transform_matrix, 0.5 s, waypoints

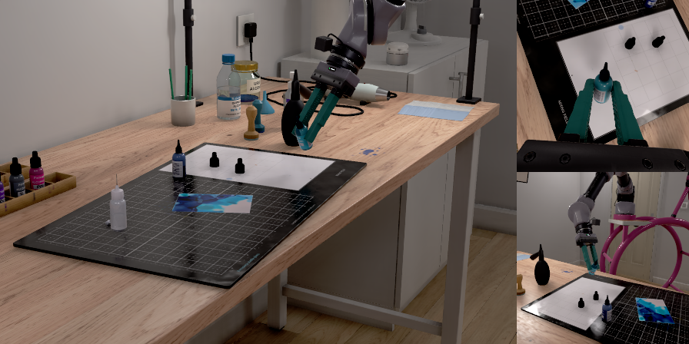R 570 592 837, -17 55 -82, 90 42 9, 24. Camera -915 1070 1249, 92 -24 -30, -25 -97 1
matrix: -0.391 0.904 -0.172 0.570 0.724 0.417 0.549 0.592 0.569 0.090 -0.818 0.837; gripper: 0.024

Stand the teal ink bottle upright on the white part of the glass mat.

matrix: -0.200 0.949 -0.244 0.582 0.535 0.315 0.784 0.601 0.821 0.026 -0.571 0.823; gripper: 0.020
